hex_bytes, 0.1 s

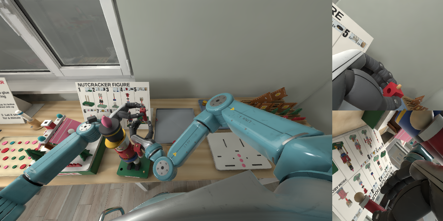R -102 415 293, 2 4 100, -100 1 2, 32, tips 15 23 124, 24 70 125, 6 70 125. L -109 375 332, 100 0 -3, -3 -1 -100, 17, tips 15 -30 124, 24 -62 125, 7 -62 126. Base. Head -16 48. Camera 625, 0 74 67, 100 0 0

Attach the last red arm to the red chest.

7F27CD80D7FE83A80DAAD8008008008008008008008008008058017B3800800800F9A800800800800800800800800800800800800800800
